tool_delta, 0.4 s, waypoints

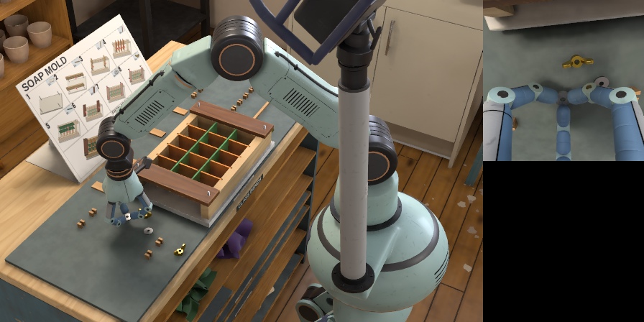R -264 1133 1071, 1 100 0, 44 0 -90, 15, tips 0 -17 132, 13 7 133, -14 8 133. Base. Camera 1168, 1 66 75, 100 -1 0

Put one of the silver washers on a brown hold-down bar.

R547427410500500500485t500503498i495498497m505497497 B500500500
